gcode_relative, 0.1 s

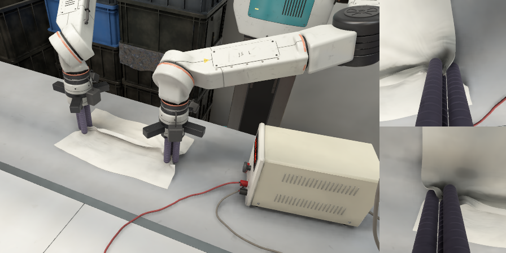R 615 -415 13, 1 0 -100, -85 52 -1, 9. L 620 -145 13, 2 0 -100, 2 100 0, 9. Camera 1152 67 569, -75 -24 -62, -36 93 8

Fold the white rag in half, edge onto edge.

T1 G91 G1 X-0.1 Y0.4 Z2.3 A0.2 B-3.7 C0.0 S4.3
T2 G91 G1 X-0.9 Y-0.3 Z2.3 A0.0 B-4.0 C0.0 S4.2
